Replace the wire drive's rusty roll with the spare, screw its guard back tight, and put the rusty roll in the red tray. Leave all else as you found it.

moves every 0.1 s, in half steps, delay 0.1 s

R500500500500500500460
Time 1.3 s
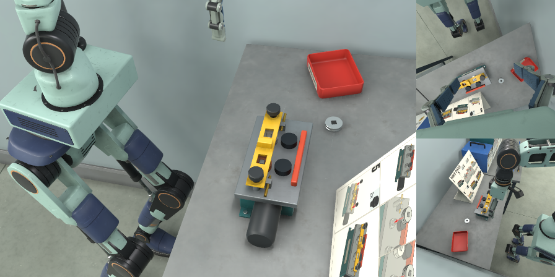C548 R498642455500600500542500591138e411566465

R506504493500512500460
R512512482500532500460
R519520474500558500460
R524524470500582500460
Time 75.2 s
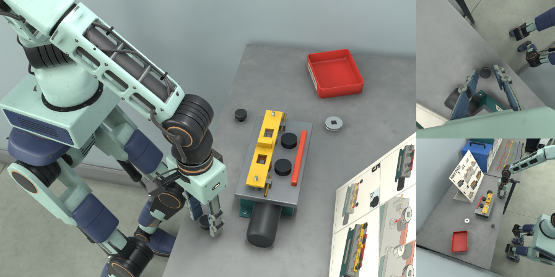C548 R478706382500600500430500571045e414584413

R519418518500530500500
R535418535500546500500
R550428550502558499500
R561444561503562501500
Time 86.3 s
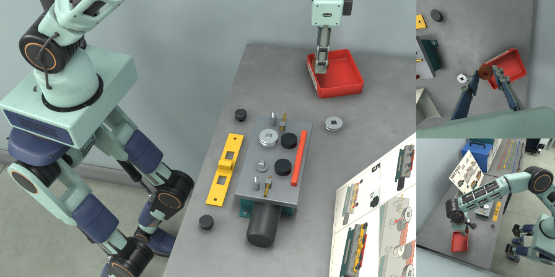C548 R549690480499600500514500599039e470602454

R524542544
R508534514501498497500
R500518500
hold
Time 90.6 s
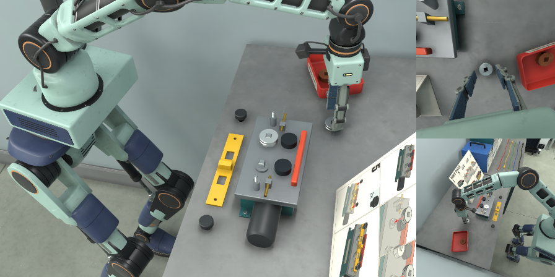C548 R552704446500600500497500600055e469607436

hold
R500510500
R501520502
R501526502
R500524500
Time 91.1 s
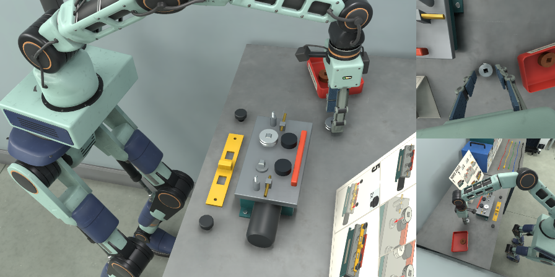C548 R552708446500600500497500600055e469609436

R500518500
R500514500
R500508500
hold
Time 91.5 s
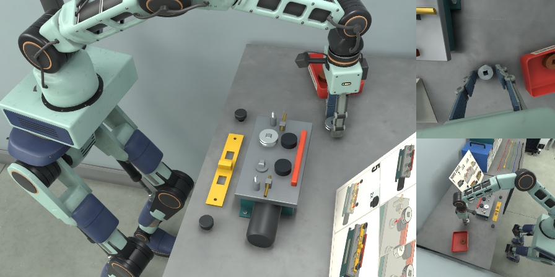C548 R552711446500600500497500600055e470610436

R500500500
R500500500500500500460
R500500500500500500460
R500500500500500500460
R500500500500500500460
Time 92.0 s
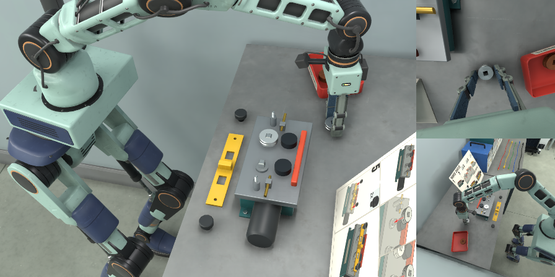C548 R552711446500600500497500600040e470610436

R500500500500500500490
R500500500500500500490
R500500500500500500490
hold
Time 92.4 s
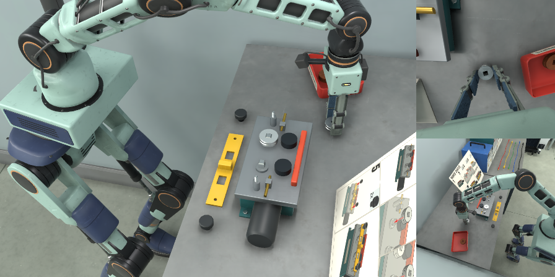C548 R552711446500600500497500600039e470610436

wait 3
R500482500
R500462500500502500500
R497436497500506500500
R492416492500510500500
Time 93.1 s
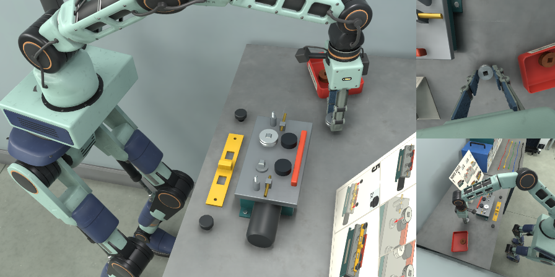C548 R551703446500600500499500600039e468606437

R478412479500512500500
R462420464500510500500
R444442446500510500500e442450473
R433466436501510502500
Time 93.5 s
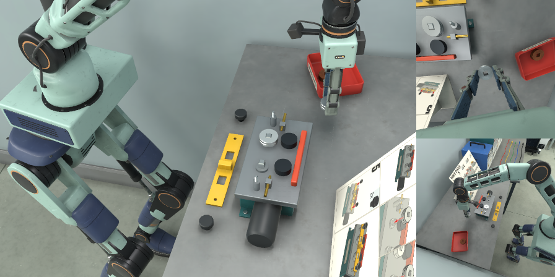C548 R543686438501600500507500600039e458595434

R426482430501510502500
R427490432501510502500
R426492430501512502500
R425492428501512502500
